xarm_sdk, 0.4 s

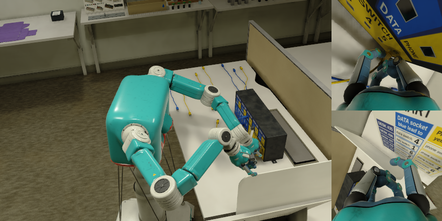R 531 -337 1025, 64 0 -77, -77 0 -64, 0, tips 0 16 97, 19 0 123, 0 -15 74, -18 0 123. L 610 56 756, 54 23 -81, 74 33 58, 0, tips 0 -16 97, 12 0 120, 0 16 72, -11 0 120. Base. Camera 369 -1323 2014, -14 80 -58, 99 13 -7
right.set_servo_cartesian([531.2, -336.6, 1025.3, -140.0, -0.2, -90.1])
right.set_gripper_position(0)
right.move_thumb(0.0, 15.8, 97.2)
right.move_index(18.6, 0.0, 123.3)
right.move_middle(0.0, -15.5, 73.8)
right.move_ring(-18.2, 0.0, 123.4)
left.set_servo_cartesian([609.8, 55.8, 755.8, 144.4, 0.4, 113.6])
left.set_gripper_position(0)
left.move_thumb(0.0, -16.4, 96.5)
left.move_index(11.8, 0.0, 120.4)
left.move_middle(0.0, 15.8, 71.6)
left.move_ring(-11.2, 0.0, 120.1)
base.move(0.0, 0.0, 0.0)

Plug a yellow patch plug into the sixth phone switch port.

right.set_servo_cartesian([531.9, -336.5, 1025.0, -140.0, -0.2, -90.1])
right.move_thumb(0.0, 23.8, 85.5)
right.move_index(18.3, 0.0, 123.3)
right.move_middle(0.0, -16.8, 78.3)
right.move_ring(-18.1, 0.0, 123.5)
left.set_servo_cartesian([620.8, 59.2, 755.0, 144.2, 0.4, 113.7])
left.move_thumb(0.0, -23.5, 85.2)
left.move_index(-2.8, 0.0, 112.2)
left.move_middle(0.0, 16.8, 77.3)
left.move_ring(2.3, 0.0, 112.3)
base.move(0.1, 0.0, 0.0)
